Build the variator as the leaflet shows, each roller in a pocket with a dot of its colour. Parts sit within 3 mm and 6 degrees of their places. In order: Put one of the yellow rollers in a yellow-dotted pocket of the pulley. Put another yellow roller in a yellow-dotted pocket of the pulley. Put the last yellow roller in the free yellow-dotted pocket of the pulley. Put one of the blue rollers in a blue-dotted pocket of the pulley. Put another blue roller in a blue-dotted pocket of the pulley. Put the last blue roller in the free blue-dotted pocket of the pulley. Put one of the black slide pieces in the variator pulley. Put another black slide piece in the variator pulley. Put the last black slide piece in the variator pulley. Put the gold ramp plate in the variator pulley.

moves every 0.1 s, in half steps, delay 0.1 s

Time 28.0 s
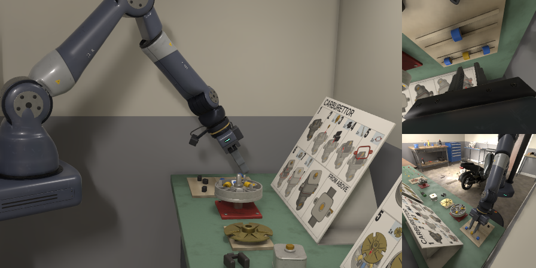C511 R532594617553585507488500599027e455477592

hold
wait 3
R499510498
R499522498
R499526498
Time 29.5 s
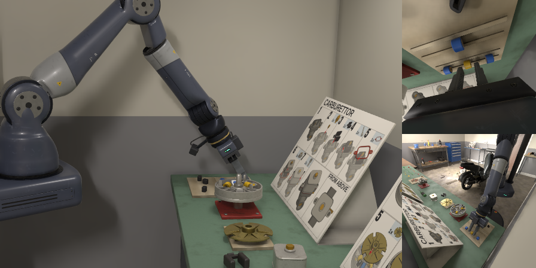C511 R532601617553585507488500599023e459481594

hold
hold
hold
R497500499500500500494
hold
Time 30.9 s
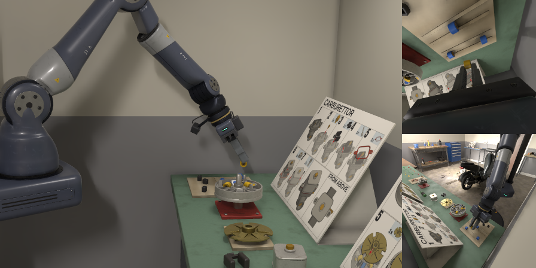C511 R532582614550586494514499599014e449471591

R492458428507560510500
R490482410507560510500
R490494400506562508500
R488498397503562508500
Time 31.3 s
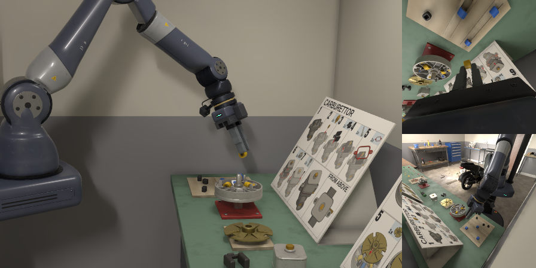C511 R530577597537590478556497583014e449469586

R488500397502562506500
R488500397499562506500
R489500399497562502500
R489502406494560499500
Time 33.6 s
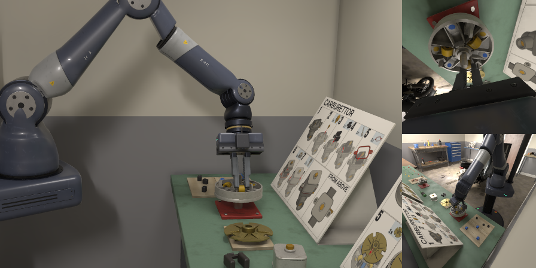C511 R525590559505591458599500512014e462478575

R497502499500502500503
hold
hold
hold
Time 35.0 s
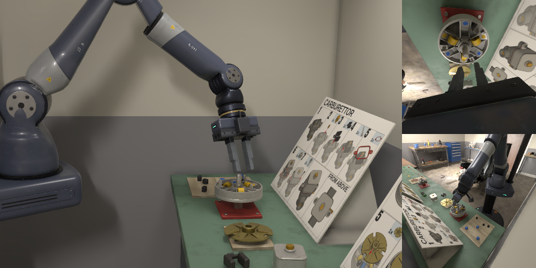C511 R527579566524591465583500556027e452469575

R514496575504436499500
R514498578502436496500
R512500579501438494500
R512504579497438492500
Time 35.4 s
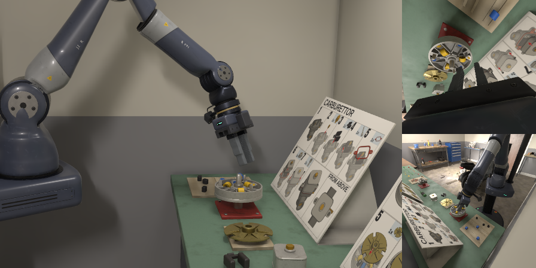C511 R531579582538590481548498588027e449467578

R512510579496438491500
R512526574496440491500
R511540570497444488500
R508550555498458489500
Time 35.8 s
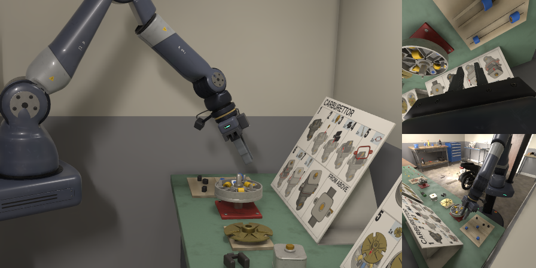C511 R534584599550587498504499600027e451470583

R505550535498472494500
R502542521501482497500
R500526510502490499500
R498512504
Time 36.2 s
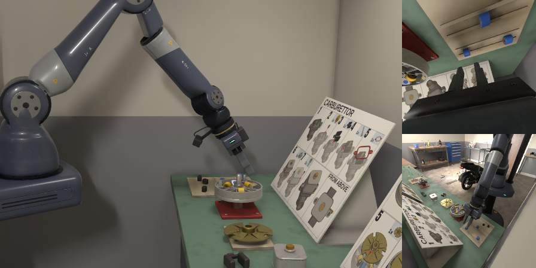C511 R535593605552585506489500599027e457475585

R498504501500498500500
hold
hold
hold
hold
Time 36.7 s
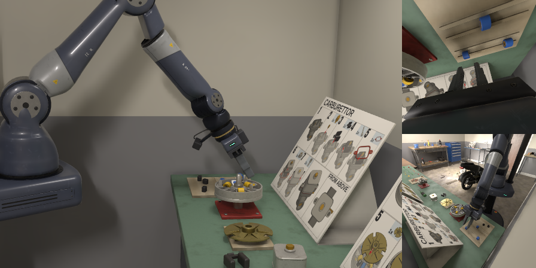C511 R535594605552585506488500599027e457476585

hold
R499510498
R497522499
R497528499
R500524500
R500516500
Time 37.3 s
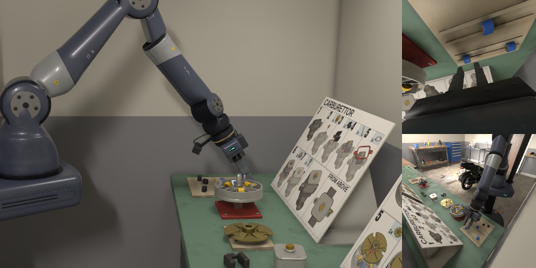C511 R534599605552585506488500599027e460479586

R499508498
R499502498
hold
hold
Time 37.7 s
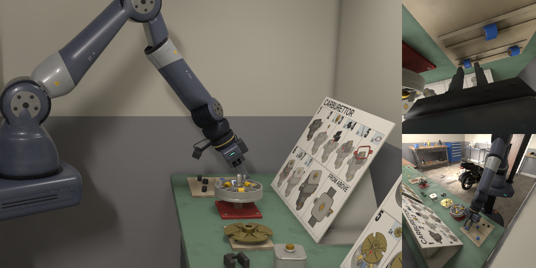C511 R535601605552585506488500599027e460480586

R499498498500500500481
hold
hold
hold
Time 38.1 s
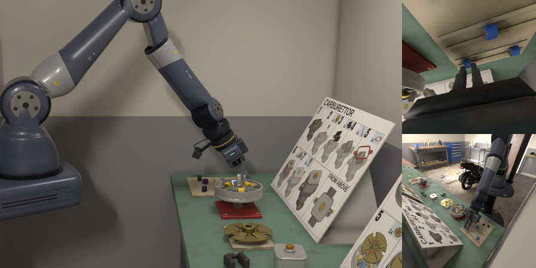C511 R535601605552585506488500599014e460480586

hold
R498498501500500500494
hold
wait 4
R499482498
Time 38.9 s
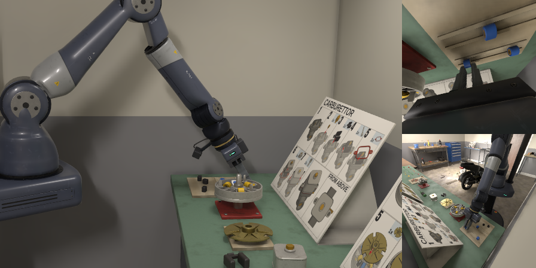C511 R535600605552585506488500599014e460480587

R499462498500498500500
R497436499500494500500
R495418496499488503500
R489412481499482506500
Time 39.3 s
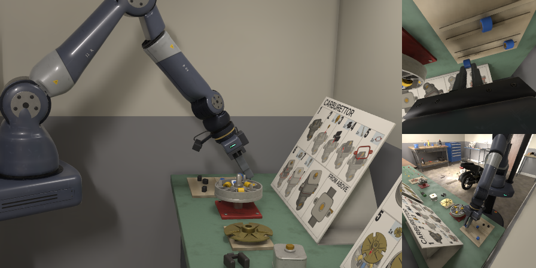C511 R535590605552585508485500599014e454472583

R484422462497478507500
R475452438497474507500
R470478416497470507500
R468494406497470507500
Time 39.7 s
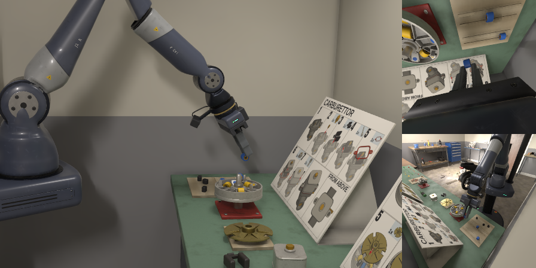C511 R530577595546588514468501595014e446464573

R467498409497472507500
R468502413499474506500
R471504421498476504500
R475512435498480504500
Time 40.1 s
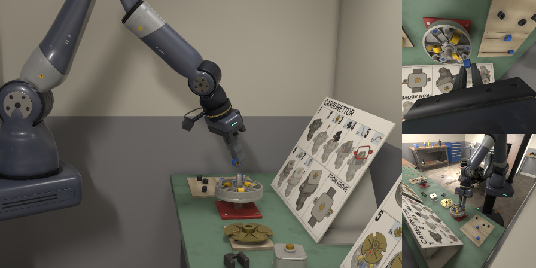C511 R523577575538590522450500587014e444462562

R482518452498484504500
R488518467497488502500
R494512480
R496506491500498500500
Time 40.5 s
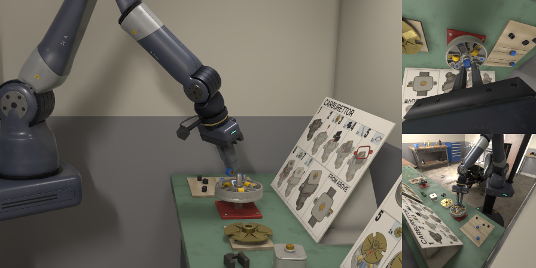C511 R520580566534591525441500581014e445463558

R497502495500498500500
hold
hold
hold
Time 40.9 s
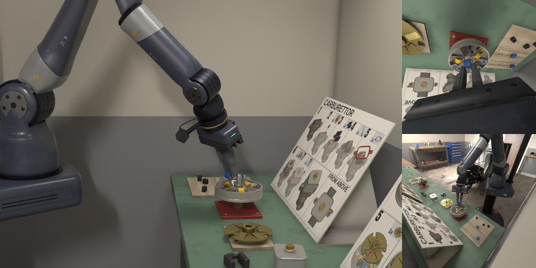C511 R520581565534591525440500580014e445463558

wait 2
R500510500
R499524498
R499532498500502500500
R499532498
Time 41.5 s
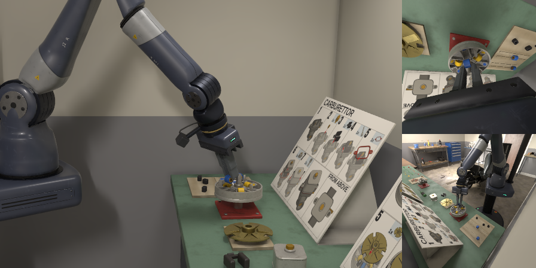C511 R520585565534591525441500580014e448465557

R498528501
R498518501
R498510501
R500506500500500500515
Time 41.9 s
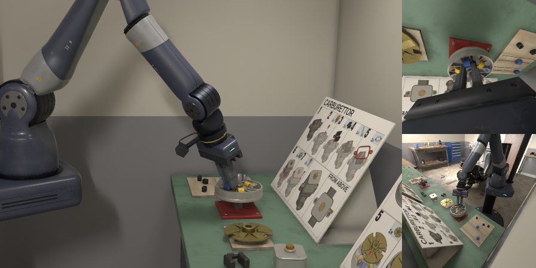C511 R520590565534591525441500581014e451468557

R499502498500500500503
hold
R500500500
hold
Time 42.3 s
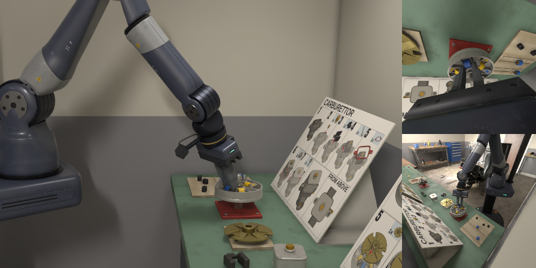C511 R520590565534591525441500581017e452468557

hold
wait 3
R499478498500502500500
R499458503502506499510
R503446522502516496500
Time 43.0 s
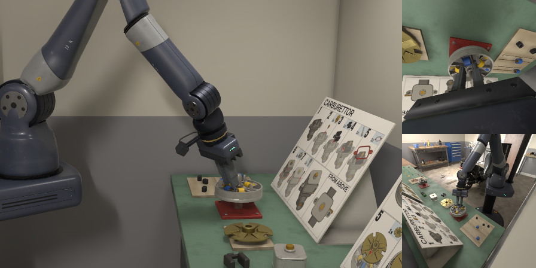C511 R520586565534591524442500582022e449465557

R508450548503524493500
R514466578503526493500
R515488596502522496500
R517498607502520496500
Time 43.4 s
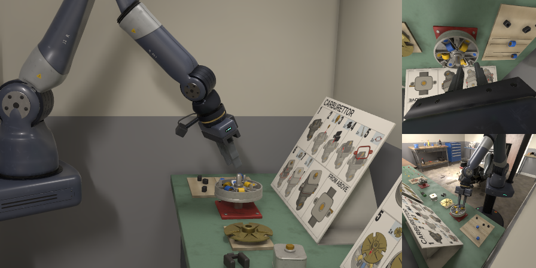C511 R523579580542589519458501591027e444462566

R517498607501518494500
R515498608501518494500
R515498608504520495500
R516502605504520495500
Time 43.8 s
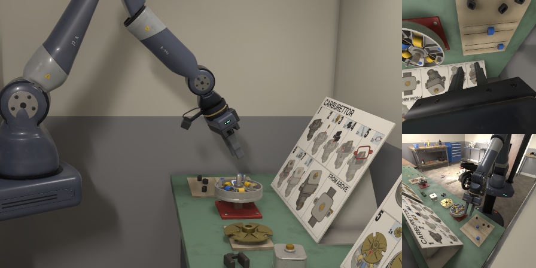C511 R527579604547587514470501596027e445464579

R516510602504520495500
R514528592503518493500
R512544579503516493500
R508552555502512496500
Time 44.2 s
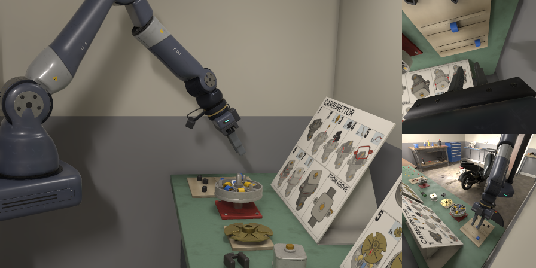C511 R530584624552585508483501599027e449472593

R505552535503510498500
R502538518
R501524509501502497500
R499512503
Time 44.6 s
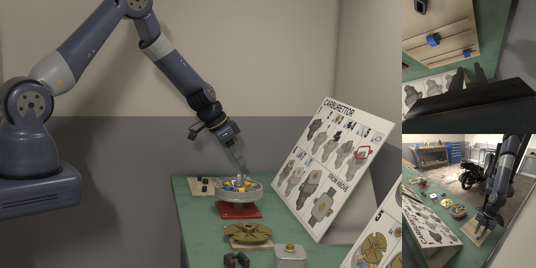C511 R531593629554584506488500599027e454478599

hold
R499500498
hold
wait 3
R499510498500502500500
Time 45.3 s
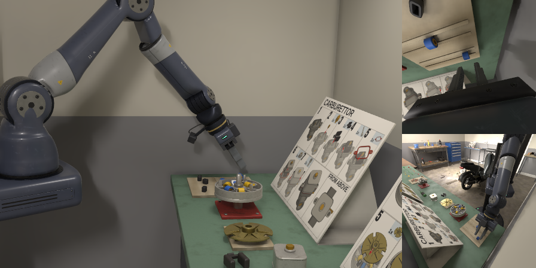C511 R531594630554584506488500599027e454479599

R499522498
R499526498
R499522498
R499516498
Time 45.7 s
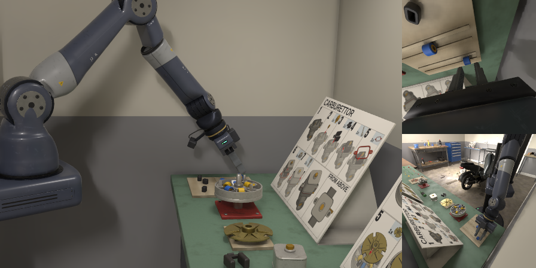C511 R531599630554584506488500599027e456482600

R499508498
R499502498
hold
hold
R499498498500500500481
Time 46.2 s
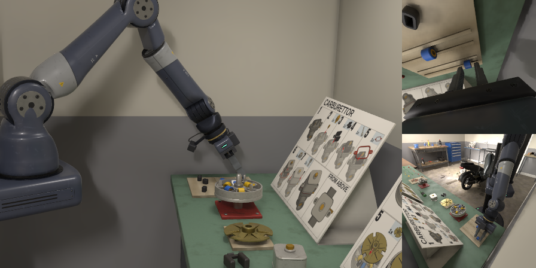C511 R531601630554584506488500599027e457483601

hold
hold
hold
hold
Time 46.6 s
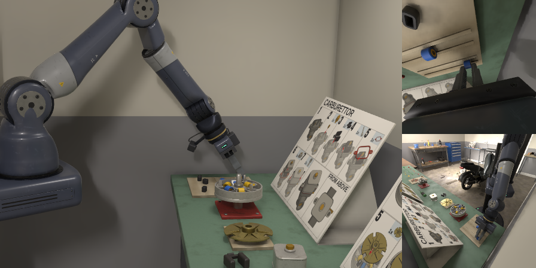C511 R531601630554584506488501599014e457483601

R499498498500500500494
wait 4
R497480499
R497456499501502502500
R498426497501508502500
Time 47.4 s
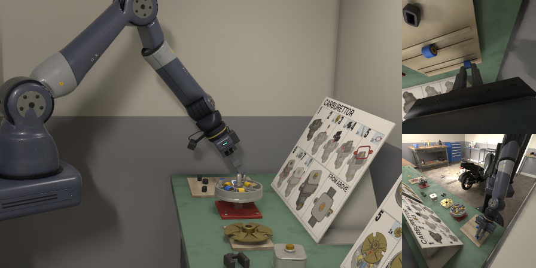C511 R531596630554584506489500599014e455480600

R498408489501514504500
R498408465501520504500
R501426434502522506500
R503458408502522506500
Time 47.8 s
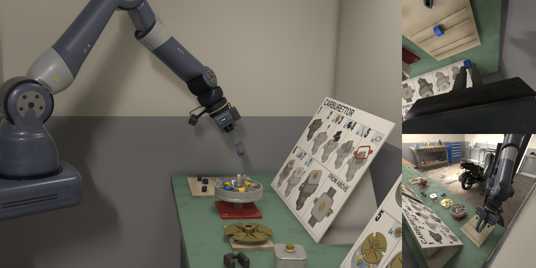C511 R531578622551586500502499600014e447470593

R505484393500520507500
R503498387499520506500
R504498384501522504500
R502500385501520504500
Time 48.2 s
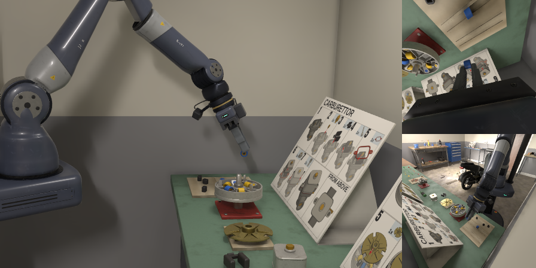C511 R532577599547588493518499598014e447466583

R503500387499520503500
R504500391499520503500
R504502398499520503500
R502508414499518503500
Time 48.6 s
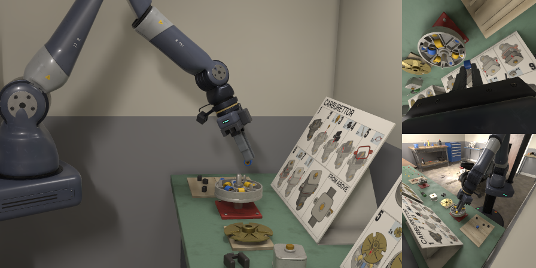C511 R533577576543589486532499595014e448465573

R500516432499514503500
R500516457499510503500
R499514474499506503500
R499508488500504500500
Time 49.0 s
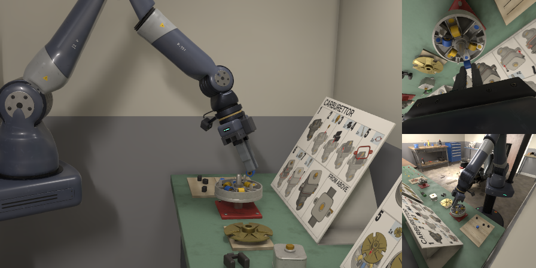C511 R533580565540590483539500592014e450467569

hold
hold
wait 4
R499510498
R500524500
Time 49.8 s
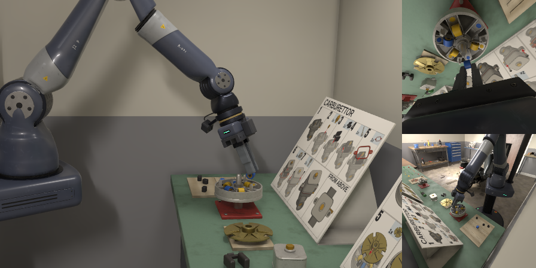C511 R533581565540590483540500592014e451467569

R498532501
R498534501
R497528499
R500518500
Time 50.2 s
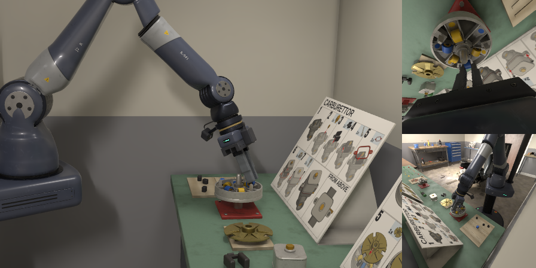C511 R533588565540590483540500592014e455471570

R499510498
R499504498500500500514
R499502498500500500503
R500500500
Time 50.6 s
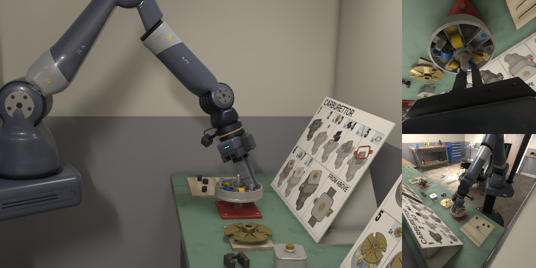C511 R533590565540590483540500592019e456472570

R498500497
hold
hold
hold
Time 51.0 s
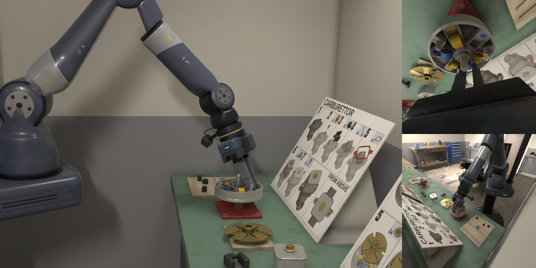C511 R533590565540590483540500592017e456472570

hold
R497480499500498500500
R498460504500494500510
R493446522499482498500
R487444545499472496500
R478464571499470496500
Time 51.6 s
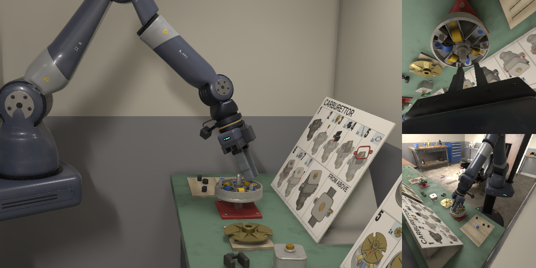C511 R532582568542590486531500595027e449466570

R471488592499472496500
R468498602499474496500
R466498603499476496500
R464506604499476496500
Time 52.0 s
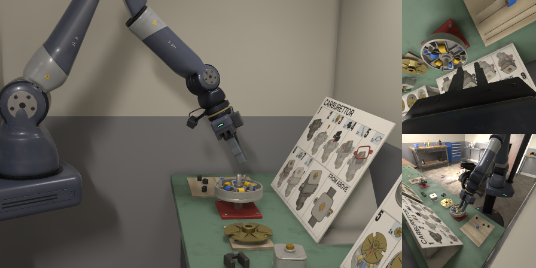C511 R526579588547588495511500599027e444463578

R468514599501478494500
R470532588502478496500
R477548573501480497500
R483552550501486497500
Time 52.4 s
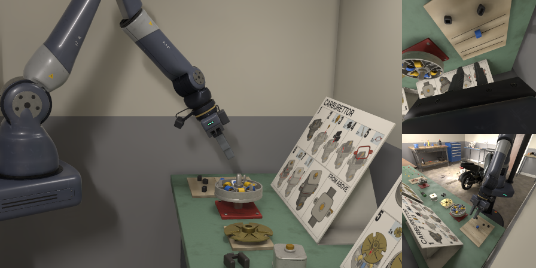C511 R520584608550586503495500600027e445466587

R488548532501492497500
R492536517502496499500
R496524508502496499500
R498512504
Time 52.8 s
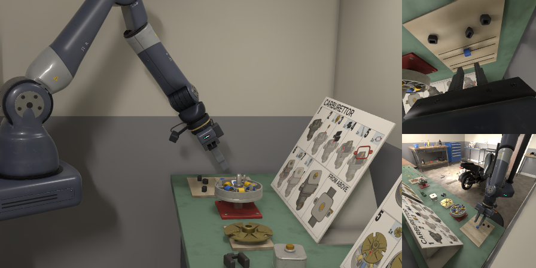C511 R518593615551586506489500599027e449471592

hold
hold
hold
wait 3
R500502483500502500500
